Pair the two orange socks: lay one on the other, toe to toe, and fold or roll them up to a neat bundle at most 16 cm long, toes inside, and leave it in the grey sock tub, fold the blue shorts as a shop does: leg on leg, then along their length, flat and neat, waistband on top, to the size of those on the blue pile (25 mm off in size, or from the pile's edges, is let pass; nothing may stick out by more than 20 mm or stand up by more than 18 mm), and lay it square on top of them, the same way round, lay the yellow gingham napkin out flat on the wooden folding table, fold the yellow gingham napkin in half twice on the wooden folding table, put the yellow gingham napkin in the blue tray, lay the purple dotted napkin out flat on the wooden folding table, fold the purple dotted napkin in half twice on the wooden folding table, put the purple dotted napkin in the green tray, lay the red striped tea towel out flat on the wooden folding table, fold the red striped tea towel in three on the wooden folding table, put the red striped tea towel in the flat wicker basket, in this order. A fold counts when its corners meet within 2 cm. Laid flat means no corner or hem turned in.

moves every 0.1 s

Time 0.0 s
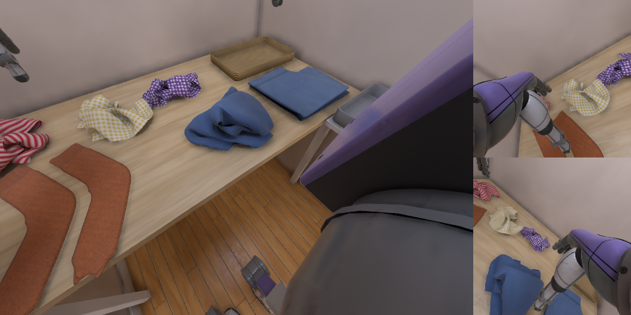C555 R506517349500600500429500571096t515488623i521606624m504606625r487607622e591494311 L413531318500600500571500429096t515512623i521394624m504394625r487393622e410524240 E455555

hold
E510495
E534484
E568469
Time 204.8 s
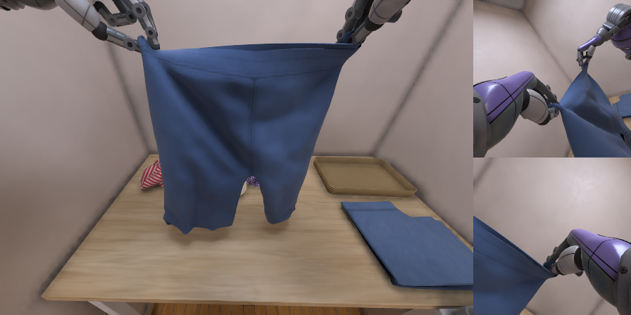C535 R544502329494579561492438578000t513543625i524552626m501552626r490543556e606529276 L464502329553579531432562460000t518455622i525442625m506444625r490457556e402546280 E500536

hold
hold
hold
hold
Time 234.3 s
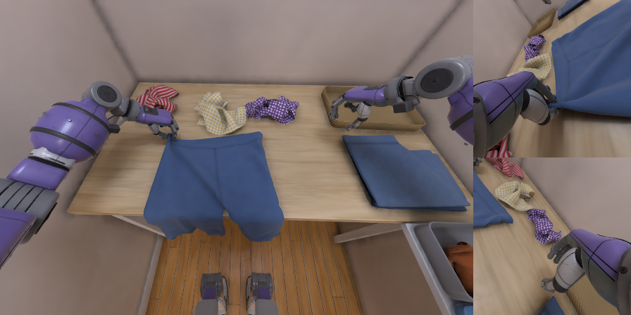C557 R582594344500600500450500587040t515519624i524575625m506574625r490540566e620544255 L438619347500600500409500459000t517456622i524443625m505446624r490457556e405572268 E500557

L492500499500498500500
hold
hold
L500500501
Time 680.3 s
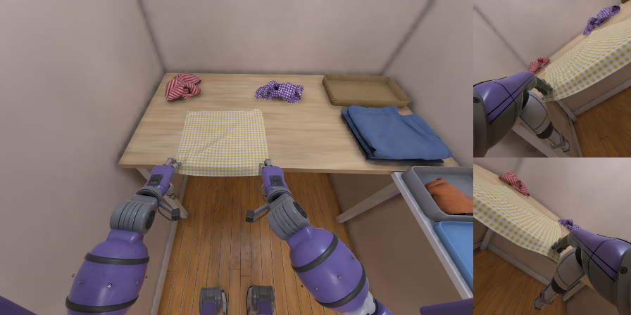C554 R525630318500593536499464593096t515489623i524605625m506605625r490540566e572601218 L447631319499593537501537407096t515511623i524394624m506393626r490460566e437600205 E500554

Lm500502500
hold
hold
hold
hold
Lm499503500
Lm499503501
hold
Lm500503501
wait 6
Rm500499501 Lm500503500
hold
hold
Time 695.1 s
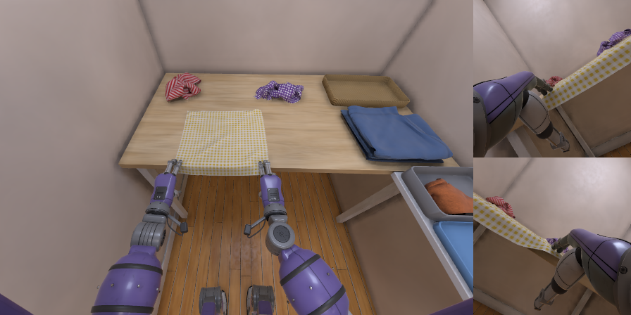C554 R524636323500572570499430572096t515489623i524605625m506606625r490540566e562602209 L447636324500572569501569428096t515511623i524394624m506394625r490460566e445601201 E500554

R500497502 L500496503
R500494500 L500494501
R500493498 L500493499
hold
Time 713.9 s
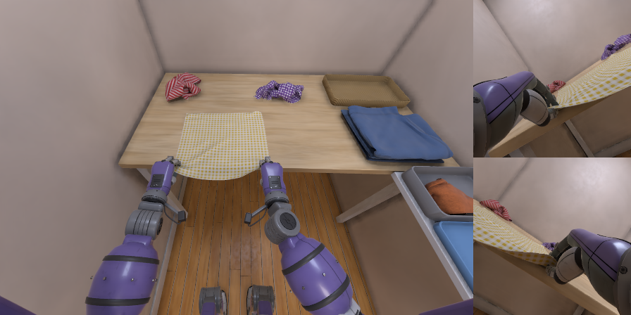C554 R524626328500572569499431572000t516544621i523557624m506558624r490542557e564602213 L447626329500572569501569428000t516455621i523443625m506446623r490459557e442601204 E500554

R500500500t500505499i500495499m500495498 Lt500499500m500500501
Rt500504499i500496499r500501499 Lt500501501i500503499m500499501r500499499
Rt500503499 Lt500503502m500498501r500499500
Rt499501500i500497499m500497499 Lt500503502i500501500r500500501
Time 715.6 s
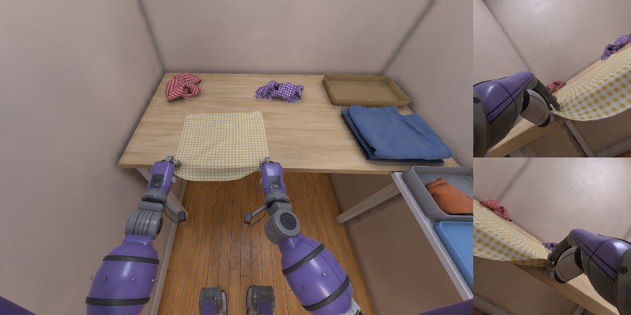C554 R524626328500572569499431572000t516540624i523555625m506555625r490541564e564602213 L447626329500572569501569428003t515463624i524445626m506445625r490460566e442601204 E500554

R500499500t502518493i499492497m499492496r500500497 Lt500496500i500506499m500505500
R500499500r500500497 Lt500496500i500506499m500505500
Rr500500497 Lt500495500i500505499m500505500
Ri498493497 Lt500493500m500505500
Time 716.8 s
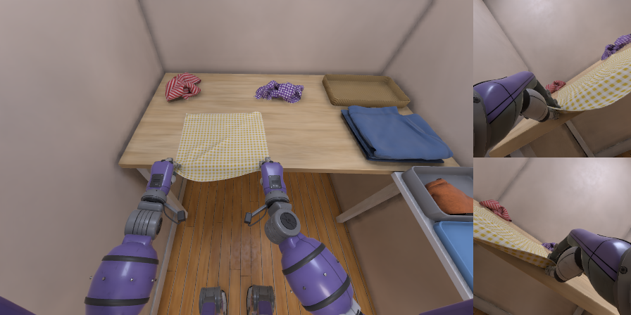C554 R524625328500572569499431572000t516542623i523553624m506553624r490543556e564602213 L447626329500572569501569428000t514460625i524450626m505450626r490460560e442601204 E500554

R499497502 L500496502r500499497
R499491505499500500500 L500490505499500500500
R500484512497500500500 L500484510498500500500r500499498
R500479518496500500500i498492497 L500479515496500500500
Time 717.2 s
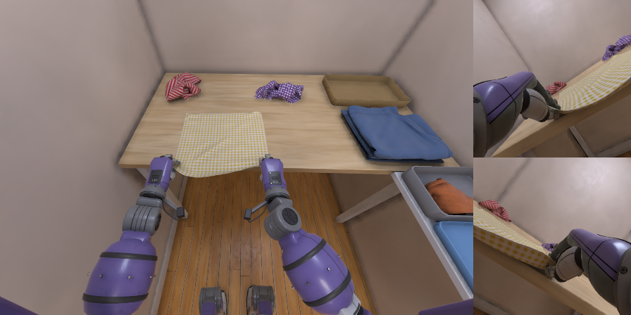C554 R524622330500573568499432573000t517543623i524554624m506552624r490543556e566603216 L447622331499573568501568427000t514460625i524450626m505451626r490459557e441601206 E500554

R500477521495500500500e512499533 L499478520494500500500r500499499
R499477523494500500500m500494497e512498538 L499477523493500500500r500498499
R498480524493500500500 L499479524493500500500
R499480525492500500500 L499480524493500500500
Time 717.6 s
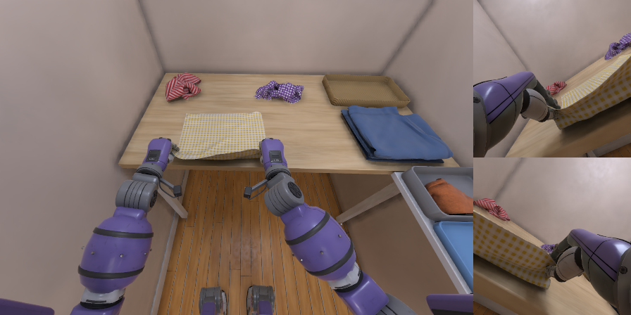C554 R524613340500579562499438579000t517543623i523554625m506552624r490543556e569602231 L446613340499579561501561421000t514460625i524450626m505451626r490457555e435603219 E500554

R499479526492500500500 L500479525493500500500
R500479526492500500500 L500480525492500500500
R500482522494500501500 L500483521493500500500
R500486517495500501500 L499487516495500500500
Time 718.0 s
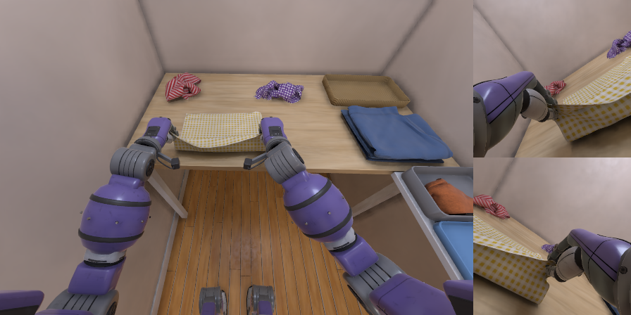C554 R523605350500585553499447585000t517543623i523554625m506552624r490543556e569600247 L446605350499585552501552415000t514460625i524450626m505451626r490456555e431601235 E500554

R500492510497500500500 L500492509
L500496504499500500500
hold
R500500500
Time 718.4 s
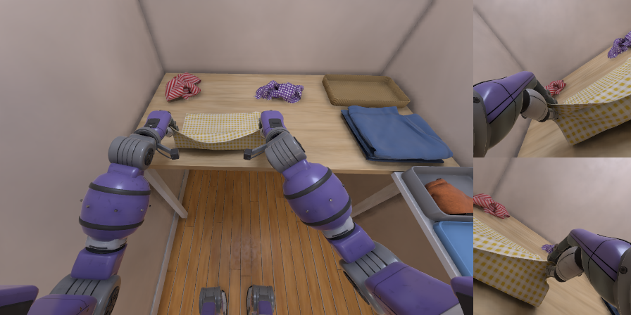C554 R523603353500586550499450586000t517543623i523554625m506552624r490543556e568599251 L446603352499587550501550413000t514460625i524450626m505451626r490456555e431601239 E500554

hold
hold
B503500500
B513500500
B526500500
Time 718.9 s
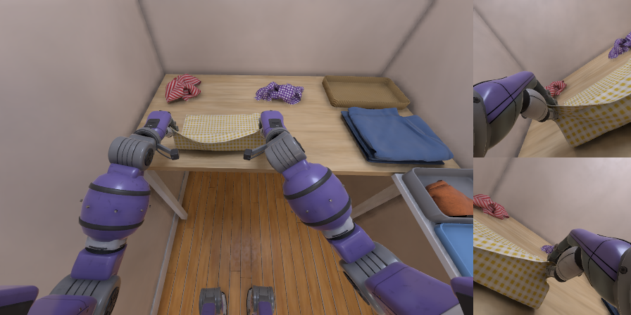C554 R523602353500586551499449586000t517543623i523554625m506552624r490543556e568599251 L446603353499586550501550414000t514460625i524450626m505451626r490456555e431601239 E500554

B536500500
L500502503 B535500500
B522500500
hold
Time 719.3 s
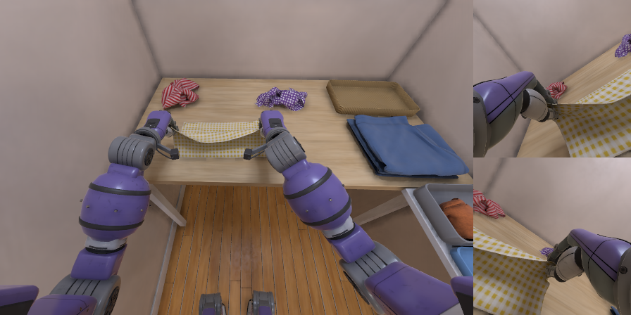C554 R523603352500587550499450587000t517543623i523554625m506552624r490543556e568598249 L446604352500587550501550413000t514459625i524450626m505451626r490456555e431601237 E500554

hold
hold
R500500501
hold
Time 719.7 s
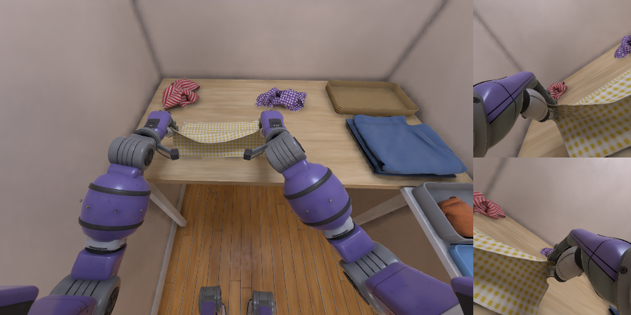C554 R523603353500586550499450586000t517543623i523554625m506552624r490543556e568599251 L446603352499587550501550413000t514460625i524450626m505451626r490456555e431601239 E500554

hold
hold
hold
hold
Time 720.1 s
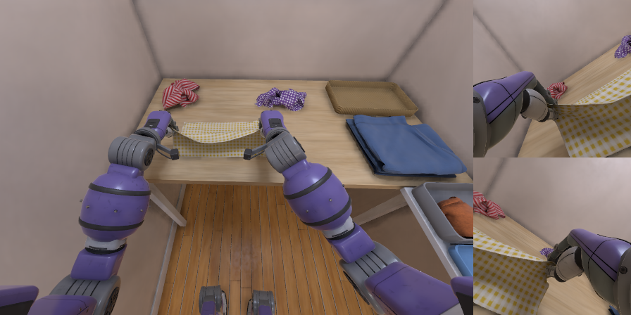C554 R523603353500586550499450586000t517543623i523554625m506552624r490543556e568599251 L446603352499587550501550413000t514460625i524450626m505451626r490456555e431601239 E500554

hold
hold
hold
hold
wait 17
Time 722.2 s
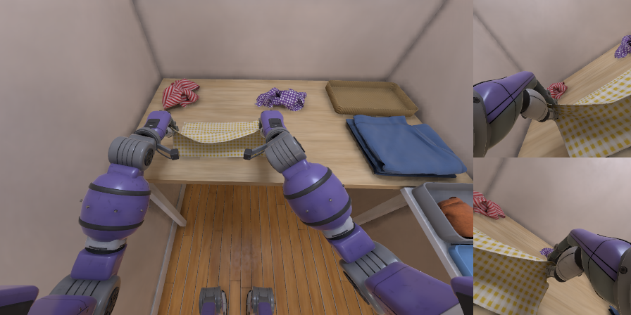C554 R523603353500586550499450586000t517543623i523554625m506552624r490543556e568599251 L446603352499587550501550413000t514459625i524450626m505451626r490456555e431601239 E500554

hold
hold
hold
hold
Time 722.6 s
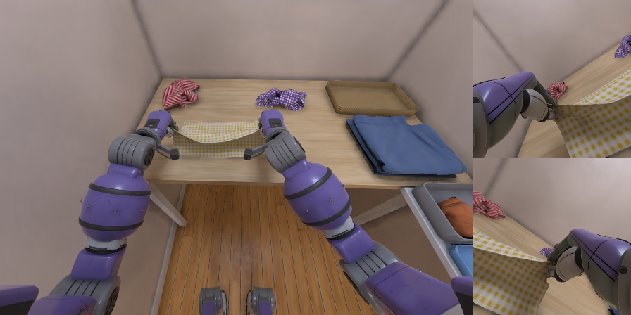C554 R523603353500586550499450586000t517543623i523554625m506552624r490543556e568599251 L446603352499587550501550413000t514460625i524450626m505451626r490456555e431601239 E500554

hold
hold
hold
hold
hold
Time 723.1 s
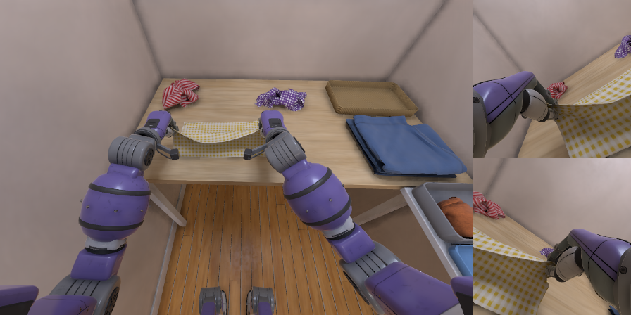C554 R523603353500586550499450586000t517543623i523554625m506552624r490543556e568599251 L446603352499587550501550413000t514459625i524450626m505451626r490456555e431601239 E500554

hold
hold
hold
hold
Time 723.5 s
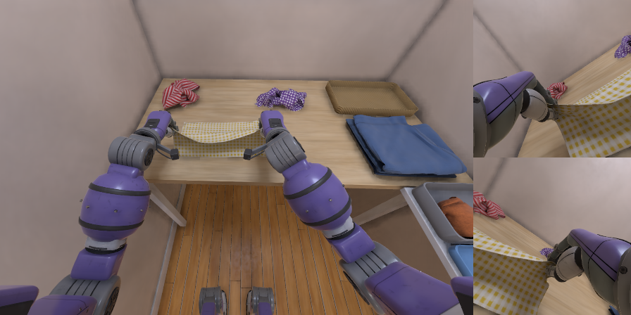C554 R523603353500586550499450586000t517543623i523554625m506552624r490543556e568599251 L446603352499587550501550413000t514459625i524450626m505451626r490456555e431601239 E500554

R500502504498500500500 L500502504498500500500
R500504508495500500500 L500504508495500500500
R500506514492500500500 L499506514493500500500
R500508518491500500500 L499507517491500500500
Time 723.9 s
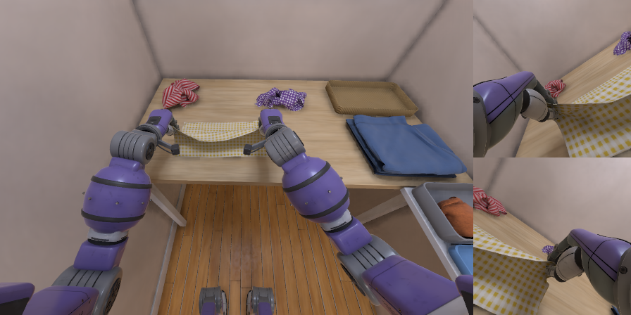C554 R523604356500590544499456590000t517543623i523554625m506552624r490543556e567597255 L446605355499589545501545411000t514459625i524450626m505451626r490456555e431600244 E500554

R500509520490500500500 L499508519489500500500
R501509520489500500500 L499508519489500500500
R501508520489500500500 L499508519490500500500
R501509520489500500500 L500509519490501500500
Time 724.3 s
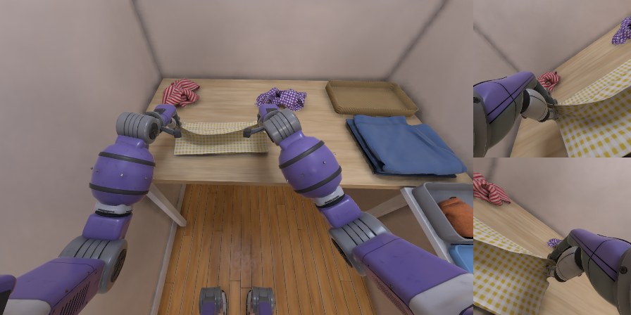C554 R523609364500595530499470595000t517544623i523554625m506552624r490543556e564593266 L445609363500595530501530405000t514459625i524450626m505451626r490456555e431596256 E500554

R500510518490500500500 L499510518489500500500
R500510517490500500500e498483524 L499510517489500500500
R500511516489500500500e502479526 L500511516489500500500
R502512516488500500500 L500511515489500500500
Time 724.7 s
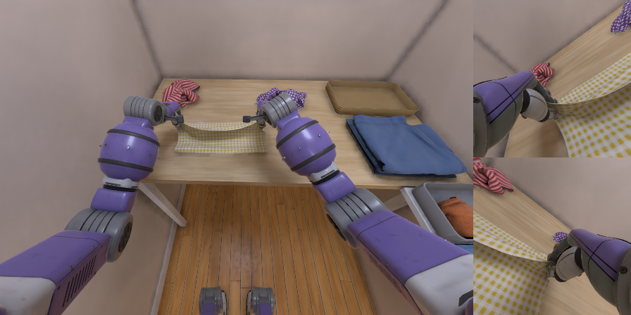C554 R523613371500599514499486599000t517544623i523554625m506552624r490543556e562586277 L445614370500599514501514401000t514459625i524450626m505451626r490456555e433590268 E500554

R500513515488500500500 L499512515488500500500
R499512515489500500500 L499513515489500500500
R499512515489500500500 L499513515489500500500
R500512515489500500500 L500512515489500500500
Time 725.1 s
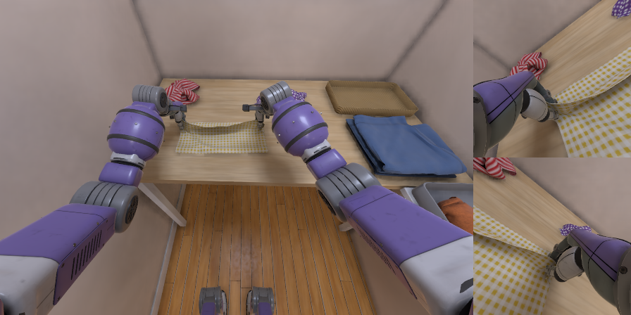C554 R523619377500600496499504600000t517544623i523554625m506552624r490543556e556577286 L445619375500600496501496400000t514459625i524450626m505451626r490456555e436581280 E500554

R500510512491500500500 L500509512491500500500
R500507509494500500500 L500507508494500500500
R500503504497500500500 L499504504497500500500
R500500501
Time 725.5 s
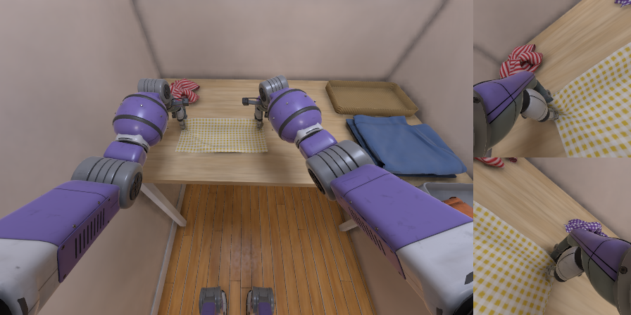C554 R523622380500599486499514599000t517544623i523554625m506552624r490543556e550569292 L445622379501599486501486401000t514459625i524450626m505451626r490456555e439573287 E500554

hold
hold
hold
hold
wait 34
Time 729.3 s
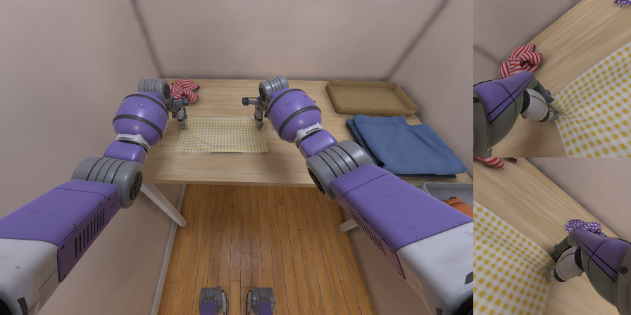C554 R523622380500599486499514599000t517544623i523554625m506552624r490543556e550569292 L445622379500599487501487401000t514459625i524450626m505451626r490456555e439573287 E500554

R500500504502500500500t500511495i499494497m499496498 L500500503501500500500t503480492i497510496m500508495r500501501
R500500507504500500500t499494500i500507500m500510501r500499504 L500499507503500500500t502498498i501494501m501492499r500502504
R500500508504500500500t498473502i500520501m500521502r500497507 L500499509505500500500t501522500i502474501m501473500r500501506
R500500508504500500500t498464502i500523501m501526502r500498507 L500500509505500500500t500532500i500470501m500471500r500502508
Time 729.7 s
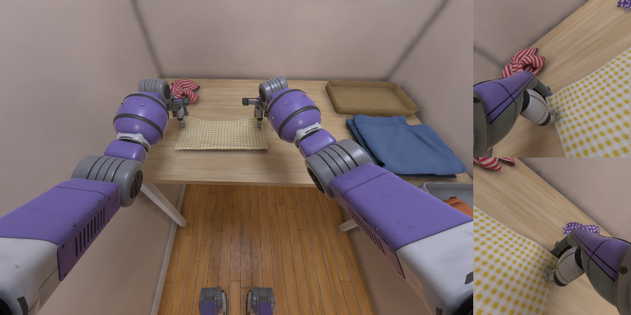C554 R523622383500600491499509600024t515529624i524568626m506567625r490540561e549569292 L445622382500600491501491400022t515470625i526434627m507433626r490458560e440573288 E500554

R500500509505500500500i500523500m500523500r500499506 L500501508505500500500t499530500i500474499m500478500r500502507
R500500508505500500500m500514500 L500500508505500500500t500515499i498487498m500487499
R500500508505500500500 L500500508505500500500
R500500508505500500500 L500499508504500500500
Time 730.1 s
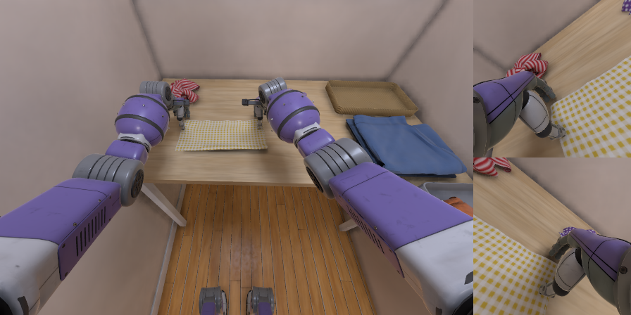C554 R523622387500600498499502600062t515508624i524585625m506585625r490540566e549568293 L445622386500600498501498400062t515491625i524415625m507415625r490460566e440573288 E500554

L500499505503500500500
hold
R500500500
hold
R500499500501500500500 L500499499
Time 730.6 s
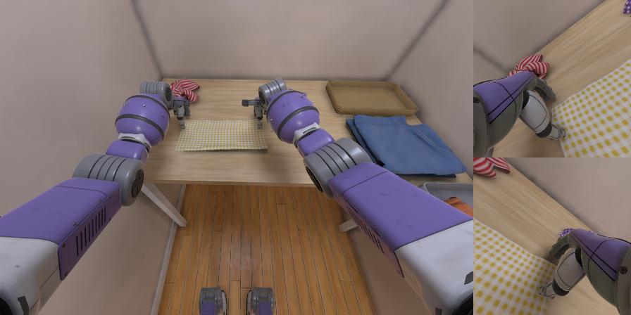C554 R523622388500600500499500600062t515508624i524586625m506586626r490540566e549568293 L445622387500600500501500400062t515492624i524415625m507415625r490460566e440573288 E500554

R500491498504500500500 L500492497504500500500
R500483494507500500500 L500484495507500500500
R500479492509500500500 L500479493509500500500
R500480493509500500500 L500478494509500500500
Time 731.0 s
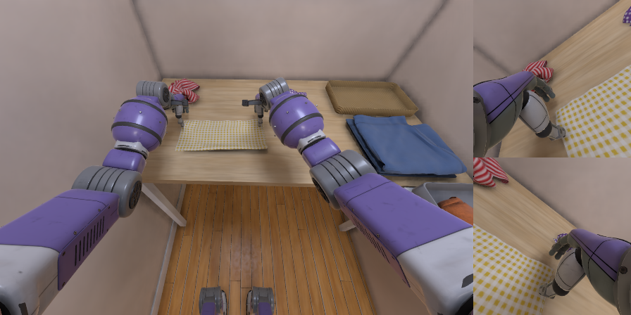C554 R523616386500600509499491600062t515508624i524586625m506586626r490540566e553574289 L445616385500600509501509400062t515492624i524415625m507415625r490460566e438578283 E500554

R500487496 L499487496
L500496499502500500500
R500500501500500500500
hold
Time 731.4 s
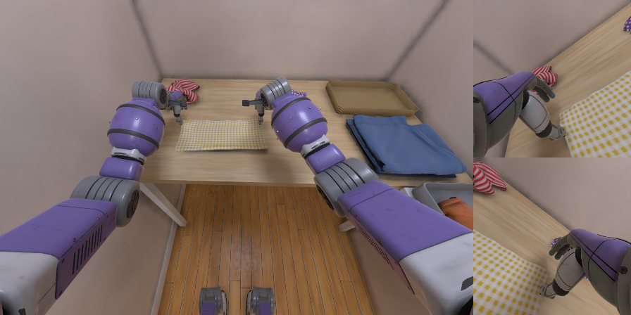C554 R523613385500599514499486599062t515508624i524586625m506586626r490540566e555576287 L445613384500599514501514401062t515492624i524415625m507415625r490460566e437581280 E500554

R500500500
hold
R500501499
L500499499
hold
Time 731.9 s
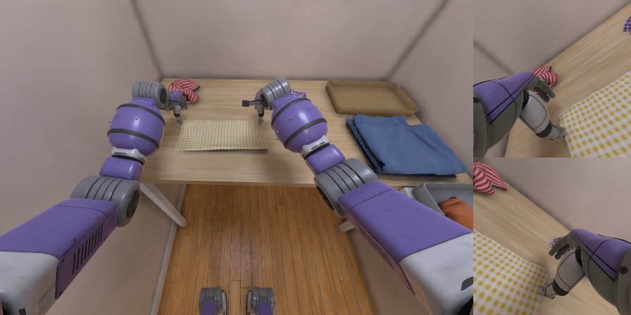C554 R523613385500599514499486599062t515508624i524586625m506586626r490540566e555576287 L445612384500599514501514401062t515492624i524415625m507415625r490460566e437581280 E500554

hold
hold
R498501498501500500500t500504500i500497500m500497500 L501501499501503500500t500496500i500503500m500503500
R495502496502501500500t500510500i500491500m500491500 L503502497502507500500t500490500i500508500m500508500
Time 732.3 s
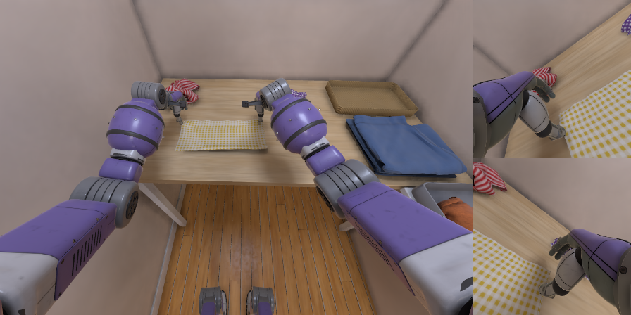C554 R523613385500599515499485599058t515510624i524584625m506584626r490540566e555577286 L445613384500599515498515401058t515490624i524416625m507416625r490460566e436581280 E500554

R492503495503502500500t500513500i500488500m500488500 L505503494503512499500t500487500i500512500m500512500
R489503494504502500500t500511500i500488500m500488500 L506504493503515499500t500489500i500512500m500512500
R488505492504502500500t500502500i500499500m500499499 L506505493504516498500t500498500i500501500m500501500
R489504492504502500500t501508499i499496500m500496499r500500498 L506504493504516498500t500492498i500504499m500504499r500499498
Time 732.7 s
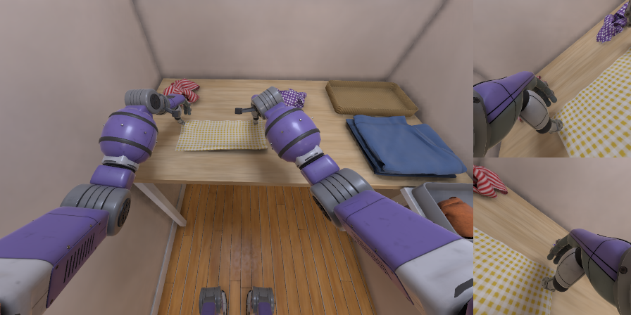C554 R518615382501598520503480598037t515521624i524573625m506573625r490540566e554581283 L448614381506598520477521405038t515479625i524426625m507426625r490460566e432583277 E500554

R489504493504502500500t500501500i500497500m500497500r500501500 L506505492504516498500t500498500i500503500m500503500r500499500
R489504493504503500500t500499500i500499500m500499500r500500501 L506504493504517499500t500497500i500503500m500503500
R489505492504503500500t500505499i500496499m500497499r499500500e497507493 L506505493504517499500t501490498i499506499m499506498r500500498
R489505493504502499500t500500501i500499500m500499500r500500501 L506505493504516498500t500499500i500501500m500501500r500501500
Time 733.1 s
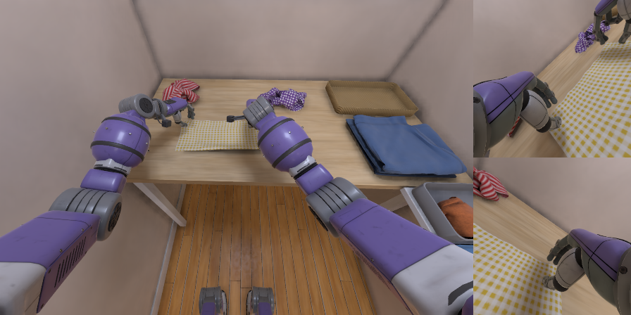C554 R514616379502596526506474596028t515526624i523569625m506569624r490540566e552584280 L451616378513596523455527415023t516470623i523433625m506433624r490459564e428583275 E500554

R492506495503501499500t500503500i500498500m500498500r500500499 L505506494503512498500t500503501
R494508496503501500500t501510498i500495499m500495499r500500497 L503508496502509499500t499506501
R497509498t500499500i500501500m500500501r500500501 L501510498
R499511499m500502501r500500502 L501511499
